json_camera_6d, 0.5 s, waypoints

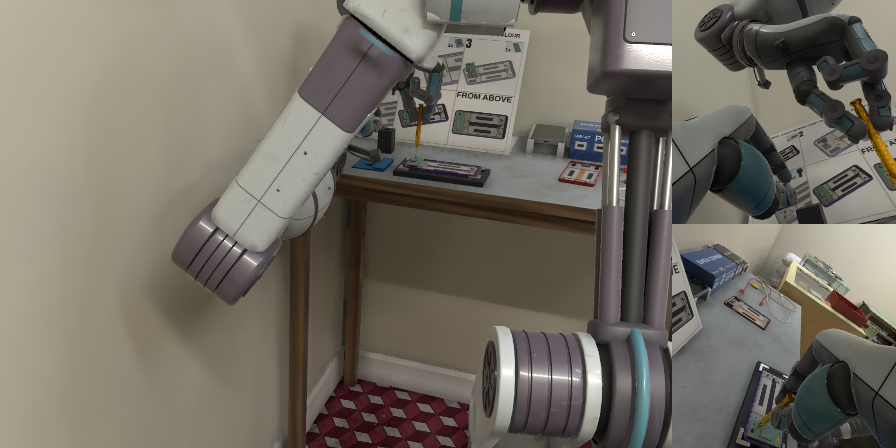R 171 -226 1456, 3 95 31, 89 12 -45, 0, tips 24 47 153, 26 70 155, 9 56 79. L 84 -232 1548, 43 5 90, 1 100 -6, 0, tips 22 -45 154, 25 -71 155, 9 -54 93. Base. Camera 1254, 3 -93 -37
{"right": {"position": [0.171, -0.226, 1.456], "rotation": [0.464, -0.287, 0.838, 0.885, 0.122, -0.448], "gripper": 0.000, "thumb": [0.024, 0.047, 0.153], "index": [0.026, 0.070, 0.155], "middle": [0.009, 0.056, 0.079]}, "left": {"position": [0.084, -0.232, 1.548], "rotation": [0.903, -0.033, -0.428, 0.010, 0.998, -0.057], "gripper": 0.000, "thumb": [0.022, -0.045, 0.154], "index": [0.025, -0.071, 0.155], "middle": [0.009, -0.054, 0.093]}, "base": [0.000, 0.000, 0.000]}

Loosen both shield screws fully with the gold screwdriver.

{"right": {"position": [0.170, -0.224, 1.457], "rotation": [0.721, -0.203, 0.663, 0.693, 0.209, -0.690], "gripper": 0.000, "thumb": [0.027, 0.065, 0.146], "index": [0.027, 0.051, 0.148], "middle": [0.009, 0.056, 0.079]}, "left": {"position": [0.085, -0.232, 1.549], "rotation": [0.903, -0.033, -0.428, 0.010, 0.998, -0.057], "gripper": 0.001, "thumb": [0.022, -0.045, 0.154], "index": [0.024, -0.071, 0.156], "middle": [0.009, -0.055, 0.093]}, "base": [0.000, 0.000, 0.000]}
